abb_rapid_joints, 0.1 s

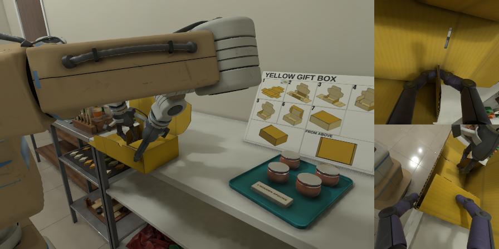R joints 100 38 -108 110 -35 8 138, 406 -72 874, 9 64 -76, 88 31 37, 78, tips 0 -46 146, 0 48 147. L joints 101 1 -110 77 -73 -4 90, 482 106 817, 27 8 -96, -23 97 2, 0, tips 0 9 143, 0 -4 144. Torso joints 421. Base. Camera 4 -608 1178, 71 62 -33, 65 -76 -3
T_ROB_R: MoveAbsJ [100.4,37.6,-108.3,109.5,-35.1,7.8,137.9], vmax, fine, tool0;
T_ROB_R: g_MoveTo 77.6;
T_ROB_R: Set_thumb [0.0,-46.2,145.9];
T_ROB_R: Set_index [0.0,48.0,146.7];
T_ROB_L: MoveAbsJ [100.9,0.9,-110.4,77.5,-72.9,-4.0,89.9], vmax, fine, tool0;
T_ROB_L: g_MoveTo 0.0;
T_ROB_L: Set_thumb [0.0,8.8,143.4];
T_ROB_L: Set_index [0.0,-3.6,143.9];
Set_torso [421.2];
Set_base [0.0,0.0,0.0];

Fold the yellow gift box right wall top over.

T_ROB_R: MoveAbsJ [102.9,35.3,-109.4,109.4,-38.2,8.3,134.2], vmax, fine, tool0;
T_ROB_R: g_MoveTo 59.6;
T_ROB_R: Set_thumb [0.0,-40.2,145.9];
T_ROB_R: Set_index [0.0,37.0,146.7];
T_ROB_L: MoveAbsJ [100.1,1.0,-110.8,77.2,-72.2,-4.4,89.8], vmax, fine, tool0;
T_ROB_L: Set_thumb [0.0,-17.1,127.7];
T_ROB_L: Set_index [0.0,32.2,116.4];
